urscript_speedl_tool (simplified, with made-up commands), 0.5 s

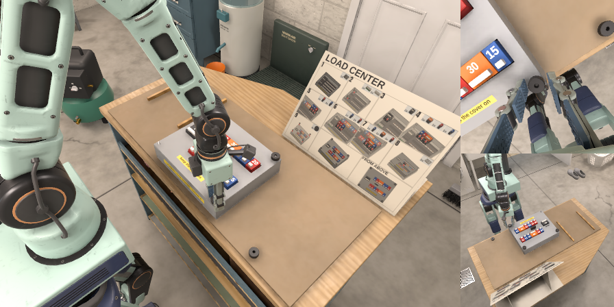R -44 680 445, 0 100 0, 37 0 -93, 36. Base. Camera 774, -1 75 66, 100 1 0

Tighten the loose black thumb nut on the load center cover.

speedl(in_tool([-0.002, 0.000, -0.001, 0.00, 0.00, -1.96]), a=5)
rq_move(189)
set_base([0.000, 0.000, 0.000])
